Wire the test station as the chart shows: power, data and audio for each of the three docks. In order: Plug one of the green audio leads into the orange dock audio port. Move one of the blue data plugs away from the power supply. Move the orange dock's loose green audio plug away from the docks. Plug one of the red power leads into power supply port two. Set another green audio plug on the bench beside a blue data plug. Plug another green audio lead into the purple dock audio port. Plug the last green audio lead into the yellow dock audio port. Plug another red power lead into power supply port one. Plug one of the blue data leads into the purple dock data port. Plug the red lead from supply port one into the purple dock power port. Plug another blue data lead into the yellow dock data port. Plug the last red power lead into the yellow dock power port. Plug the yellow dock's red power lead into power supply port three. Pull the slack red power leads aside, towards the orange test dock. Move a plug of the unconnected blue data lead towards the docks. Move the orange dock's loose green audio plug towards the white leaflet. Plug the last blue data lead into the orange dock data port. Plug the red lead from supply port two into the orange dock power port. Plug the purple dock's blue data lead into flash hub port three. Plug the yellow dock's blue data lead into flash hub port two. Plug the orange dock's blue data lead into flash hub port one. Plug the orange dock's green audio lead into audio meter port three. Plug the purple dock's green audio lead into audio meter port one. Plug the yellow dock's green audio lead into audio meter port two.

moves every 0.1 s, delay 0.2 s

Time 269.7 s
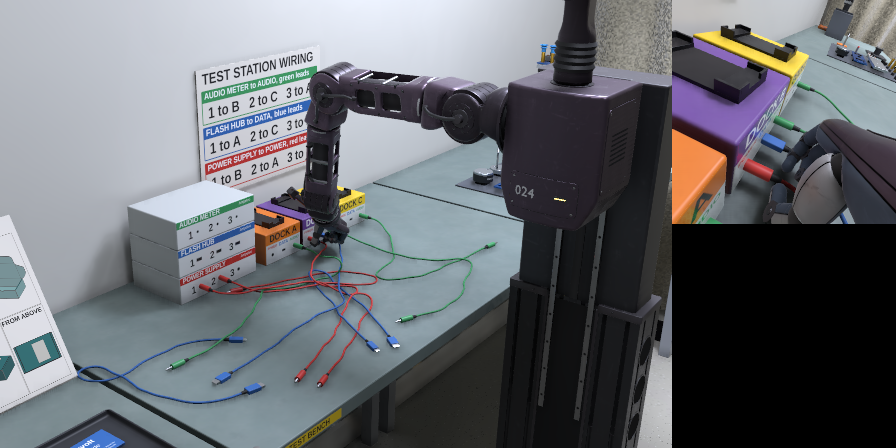C522 R497699709469592522565503576007t515526590i515553592m505536562r491533556l482533550e506596660

R511477491
R515472488
R516471486
R513477488
R509485492
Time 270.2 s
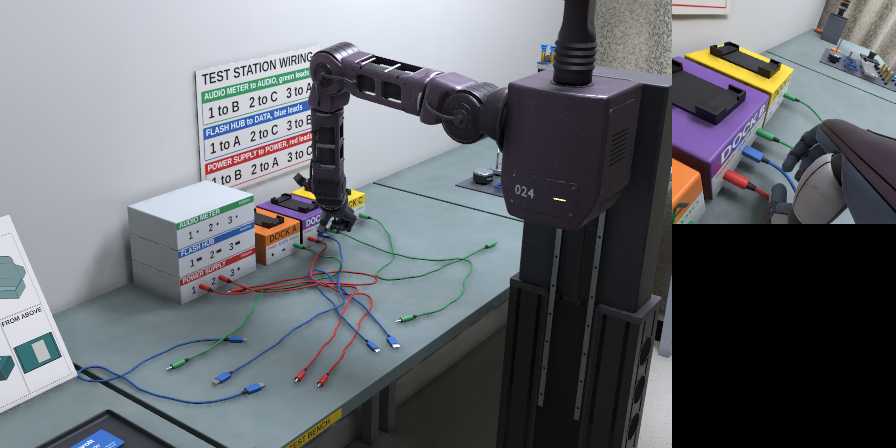C522 R502688705468592523565503576006t515526590i515554591m505537562r491533556l482533550e506586659

R505493496
hold
hold
hold
hold
R500499498
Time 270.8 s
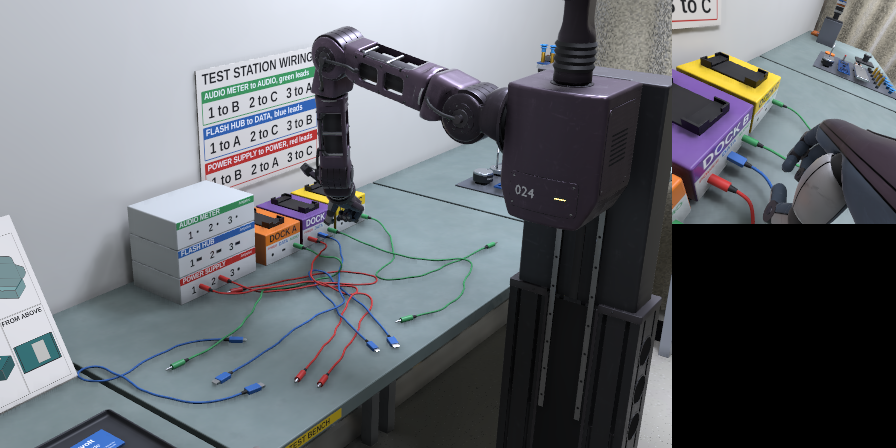C522 R505683703469592522565503576006t515526590i515554591m505537562r491533556l482533550e507578658

hold
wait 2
B499503504
B495511514
B488523529
B482534543
